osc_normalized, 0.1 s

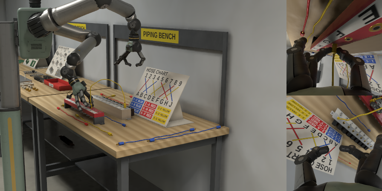R 578 -168 293, -2 1 -100, -85 53 2, 24, tips 0 -22 129, 23 103 129, 0 20 131, -23 103 129. L 328 -154 81, 50 -43 -75, 62 78 -4, 6, tips 0 13 144, 23 -77 145, 0 -11 145, -23 -77 145. Base. Camera 39 -2374 608, 26 94 -21, 97 -26 0

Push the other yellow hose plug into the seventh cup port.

[0.000, 0.000, 0.000, 0.000, 0.000, 0.000, 0.62, 0.000, 0.000, 0.000, 0.000, 0.000, 0.000, 0.000, 0.000, 0.000, 0.000, 0.000, 0.000, 0.000, 0.000, 0.000, 0.000, 0.000, 0.000, 1.00, 0.000, 0.027, 0.014, 0.000, 0.000, 0.000, 0.000, -0.039, 0.026, 0.000, 0.000, 0.000, 0.000, 0.000, 0.000]
